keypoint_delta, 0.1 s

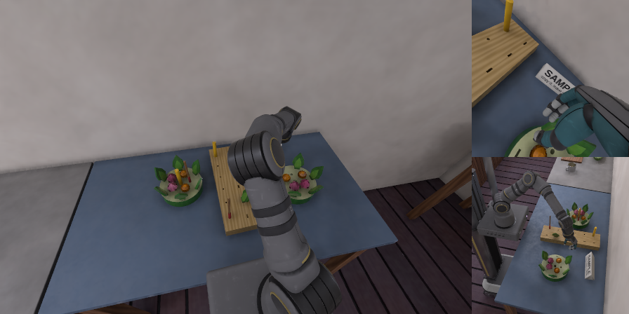R 146 597 543, 3 93 -37, -10 37 92, 25, tips 13 21 105, 18 58 105, 4 58 105. Base. Camera 745, 0 74 68, 100 0 0

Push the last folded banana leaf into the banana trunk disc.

R497499484475500502492498493t500499500i500500500m500500500 B500500500
